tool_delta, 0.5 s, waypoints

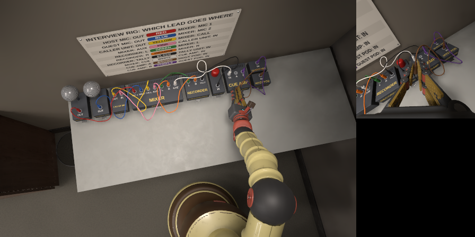R 270 1143 377, 4 51 86, 93 30 -22, 10. Base. Camera 1294, -1 98 21, 100 1 0

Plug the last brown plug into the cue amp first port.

R547523570524531464490 B500500500
